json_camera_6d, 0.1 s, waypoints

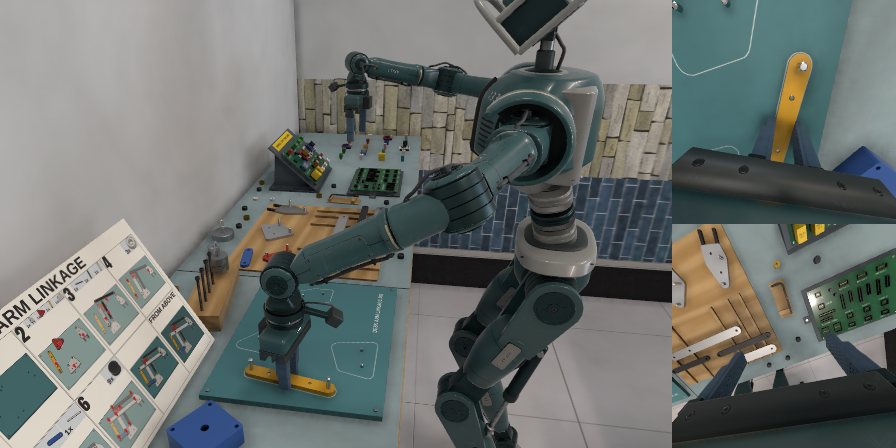R 65 -286 1596, 1 91 42, 34 -40 85, 110. L -84 271 911, 1 91 42, -34 40 -85, 23. Base. Camera 652, -1 -91 -42
{"right": {"position": [0.065, -0.286, 1.596], "rotation": [-0.940, -0.133, 0.314, 0.341, -0.398, 0.852], "gripper": 0.110}, "left": {"position": [-0.084, 0.271, 0.911], "rotation": [0.942, 0.136, -0.308, -0.337, 0.400, -0.852], "gripper": 0.023}, "base": [0.000, 0.000, 0.000]}

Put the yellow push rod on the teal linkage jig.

{"right": {"position": [0.065, -0.286, 1.596], "rotation": [-0.940, -0.133, 0.314, 0.341, -0.398, 0.852], "gripper": 0.110}, "left": {"position": [-0.084, 0.271, 0.911], "rotation": [0.941, 0.131, -0.311, -0.337, 0.406, -0.849], "gripper": 0.038}, "base": [0.000, 0.000, 0.000]}
